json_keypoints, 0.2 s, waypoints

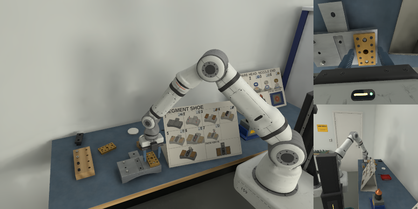R 392 -425 65, 1 0 -100, -99 12 -1, 62. Base. Camera 765 304 806, -43 -77 -47, -87 49 0
{"arm": {"points": [391.4, -424.9, 185.3, 432.5, -430.2, 65.6, 351.5, -420.2, 65.1]}, "base": [0.0, 0.0, 0.000]}

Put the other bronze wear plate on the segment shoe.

{"arm": {"points": [393.5, -429.3, 205.1, 434.8, -434.7, 85.4, 353.8, -424.7, 84.9]}, "base": [0.2, 0.0, 0.000]}
